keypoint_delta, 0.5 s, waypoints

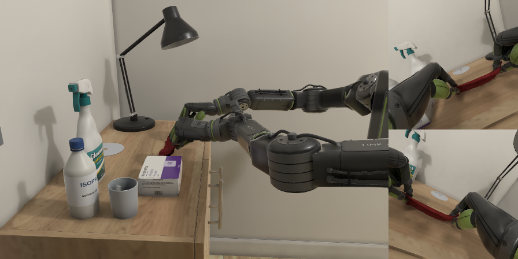R -43 354 1060, -57 80 -16, -82 -56 10, 0, tips 5 42 123, 18 46 124, 6 45 63, -10 43 56, -22 42 51. L -55 353 927, -51 77 40, 81 58 -9, 0, tips 15 -38 126, 17 -51 126, 7 -44 67, -10 -42 59, -21 -41 54. Camera 405, 0 32 95, 100 0 0

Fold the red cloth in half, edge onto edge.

R537523497492496501493494501t511512497i502489495m500500501r500500500l500500500 L536522498497499499491492500t500489497i501509498m500500500r500500499l501500500
